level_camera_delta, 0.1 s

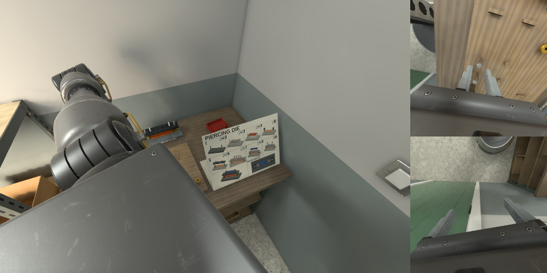R 574 364 -60, 0 100 0, -62 0 78, 110. L -229 700 296, 0 100 0, -40 0 92, 28. Base. Head 52 48. Camera 803, 0 74 67, 100 0 0

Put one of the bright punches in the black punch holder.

R500500501 L498520502501500500500 B500500500
